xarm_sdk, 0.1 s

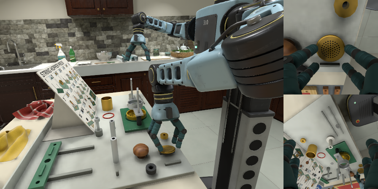R 377 -293 252, 9 24 -97, -94 35 0, 112, tips 18 -66 131, 19 66 131, -19 66 131, -19 -66 131. L 307 240 48, -4 25 -97, -99 -17 0, 43, tips 19 30 132, 19 -29 132, -19 -29 132, -19 29 132. Base. Camera 398 680 377, -3 -94 -34, -100 5 -4
right.set_servo_cartesian([377.4, -293.3, 251.7, -179.9, 15.1, -110.4])
right.set_gripper_position(850)
right.move_thumb(18.1, -66.3, 131.0)
right.move_index(18.6, 66.5, 130.8)
right.move_middle(-18.6, 66.4, 130.8)
right.move_ring(-18.6, -66.4, 131.1)
left.set_servo_cartesian([307.3, 240.4, 47.9, -180.0, 14.5, -80.3])
left.set_gripper_position(324)
left.move_thumb(18.5, 30.0, 131.7)
left.move_index(18.6, -28.7, 131.7)
left.move_middle(-18.6, -28.8, 131.7)
left.move_ring(-18.6, 28.9, 131.6)
base.move(0.0, 0.0, 0.0)

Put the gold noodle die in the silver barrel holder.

right.set_servo_cartesian([377.4, -293.2, 251.7, -179.9, 15.1, -110.4])
right.move_thumb(18.1, -66.2, 131.1)
right.move_index(18.6, 66.4, 130.9)
right.move_middle(-18.6, 66.3, 130.9)
right.move_ring(-18.6, -66.3, 131.1)
left.set_servo_cartesian([306.6, 244.8, 47.6, -180.3, 15.0, -80.4])
left.set_gripper_position(484)
left.move_thumb(18.5, 39.6, 131.4)
left.move_index(18.6, -40.5, 131.3)
left.move_middle(-18.6, -40.4, 131.3)
left.move_ring(-18.6, 40.4, 131.2)
base.move(-0.1, 0.0, 0.0)
